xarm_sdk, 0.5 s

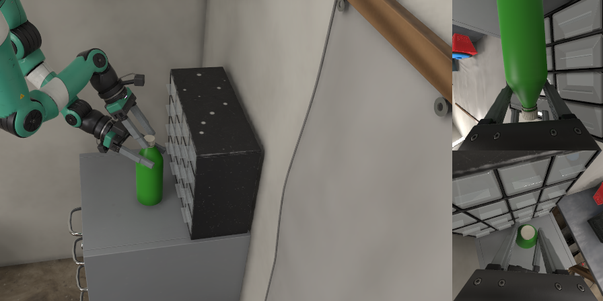R 332 -90 1072, 49 -30 -82, -52 -85 0, 44. L 350 -104 1015, 73 -63 -27, 66 75 0, 58. Base. Camera 82 -1142 1916, 32 71 -63, 93 -35 9
right.set_servo_cartesian([331.9, -89.6, 1072.0, -179.9, -34.8, -31.3])
right.set_gripper_position(472)
left.set_servo_cartesian([350.0, -104.4, 1015.0, 179.5, 74.4, 138.4])
left.set_gripper_position(615)
base.move(0.0, 0.0, 0.0)

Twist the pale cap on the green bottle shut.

right.set_servo_cartesian([332.2, -90.5, 1072.7, -180.1, -35.2, -9.7])
right.set_gripper_position(47)
left.set_servo_cartesian([349.5, -103.6, 1013.4, 178.9, 74.1, 137.9])
left.set_gripper_position(527)
